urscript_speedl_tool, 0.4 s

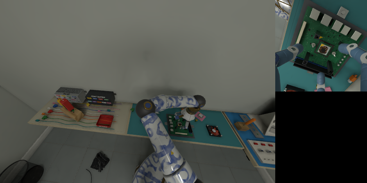R 345 668 336, -2 100 0, 19 0 98, 77, tips 0 -47 147, 40 23 147, -40 23 146. Base. Head 25 45. Camera 753, 0 71 71, 100 0 0

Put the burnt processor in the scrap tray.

speedl(in_tool([-0.012, 0.003, 0.049, 0.01, -0.01, -0.13]), a=5)
rq_move(117)
set_thumb([0.000, 0.000, 0.000])
set_index([0.000, 0.000, 0.000])
set_middle([0.000, 0.000, 0.000])
set_base([0.000, 0.000, 0.000])
set_head([0.00, 0.00])
